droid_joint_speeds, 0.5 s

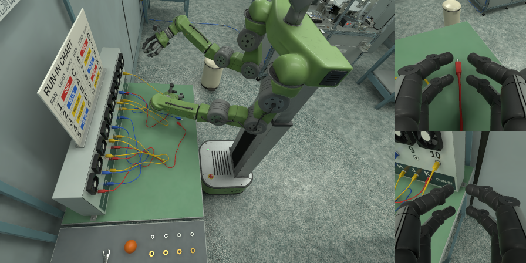R joints 33 -22 96 39 70 -91 69, 618 -345 217, 78 28 -56, 34 -94 0, 15, tips 18 -16 147, 18 15 147, -18 16 146, -18 -16 147. L joints -19 3 68 15 96 -119 35, 437 -146 56, -41 -73 -54, -89 46 4, 19, tips 18 17 146, 18 -18 146, -18 -18 147, -18 17 147. Torso joints 700. Base. Camera 472 711 941, -13 -55 -82, -99 7 11

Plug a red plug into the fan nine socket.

[0.00, 0.00, 0.00, 0.00, 0.00, 0.00, 0.00, 0.88, 0.000, 0.000, 0.000, 0.000, 0.000, 0.000, 0.000, 0.000, 0.000, 0.000, 0.000, 0.000, 0.04, 0.08, -0.12, -0.05, 0.14, -0.06, -0.14, 0.85, 0.000, 0.000, 0.000, 0.000, 0.000, 0.000, 0.000, 0.000, 0.000, 0.000, 0.000, 0.000, 0.000, 0.000, 0.000, 0.000]
